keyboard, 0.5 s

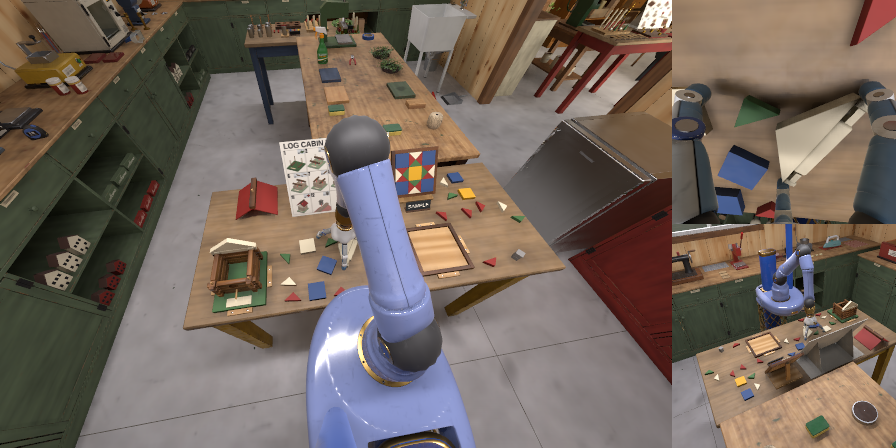R 16 756 429, -9 100 4, 93 9 -36, 142, tips 0 -91 142, 81 45 140, -82 45 140. Base. Head -8 55. Camera 770, 0 82 57, 100 0 0

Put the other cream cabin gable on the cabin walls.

> a35 r47 s1 i1 q10 j3 index -2 1 1 middle 2 0 0
